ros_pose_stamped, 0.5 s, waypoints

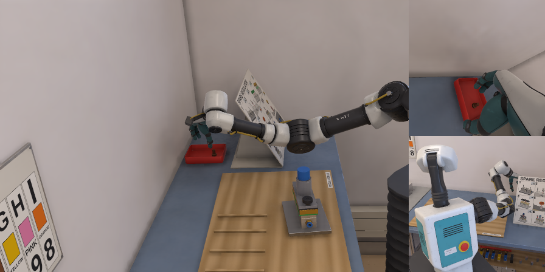R 434 -716 123, -16 -16 -97, 3 -99 15, 64, tips 15 7 124, 24 87 125, 6 86 125, -10 40 66, -21 39 60. Base. Camera 1208 596 776, -47 -79 -39, -83 55 -12
pose: {position: {x: 0.4339, y: -0.7163, z: 0.1230}, orientation: {x: 0.994, y: 0.010, z: -0.081, w: 0.078}}
gripper: {position: 0.0644}
thumb: {thumb_x: 0.0145, thumb_y: 0.0071, thumb_z: 0.1242}
index: {index_x: 0.0239, index_y: 0.0869, index_z: 0.1249}
middle: {middle_x: 0.0062, middle_y: 0.0862, middle_z: 0.1247}
ring: {ring_x: -0.0099, ring_y: 0.0399, ring_z: 0.0655}
little: {little_x: -0.0211, little_y: 0.0389, little_z: 0.0595}
base: {forward: 0.0000, left: 0.0000, turn_left: 0.000}

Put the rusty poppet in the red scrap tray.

pose: {position: {x: 0.4479, y: -0.7049, z: 0.1289}, orientation: {x: 0.992, y: 0.063, z: -0.079, w: 0.075}}
gripper: {position: 0.0697}
thumb: {thumb_x: 0.0146, thumb_y: 0.0042, thumb_z: 0.1242}
index: {index_x: 0.0239, index_y: 0.0889, index_z: 0.1249}
middle: {middle_x: 0.0062, middle_y: 0.0896, middle_z: 0.1247}
ring: {ring_x: -0.0100, ring_y: 0.0399, ring_z: 0.0657}
little: {little_x: -0.0209, little_y: 0.0390, little_z: 0.0591}
